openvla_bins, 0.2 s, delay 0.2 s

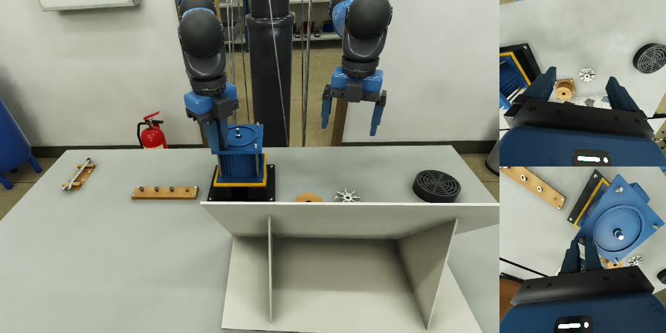R -69 -52 638, 6 78 63, 76 -45 48, 14. L 223 -94 661, 6 78 63, 92 20 -33, 94. Camera 525, -6 -78 -63

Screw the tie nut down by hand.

128 129 129 128 128 128 38 128 128 128 128 128 128 255
